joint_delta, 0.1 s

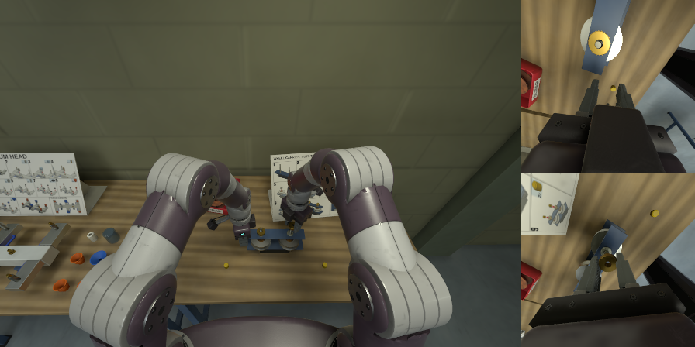R joints -10 23 30 92 0 35 -120, 450 -120 167, 0 0 -100, -76 -65 0, 30. L joints -20 22 35 94 1 29 -62, 417 57 142, 1 -1 -100, -99 -15 -1, 34. Torso joints 805. Base. Camera 25 0 835, 72 -1 -70, -1 -100 0

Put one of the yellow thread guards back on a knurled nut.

R494510502493506492502470 L543502551540491410538500 B500500500
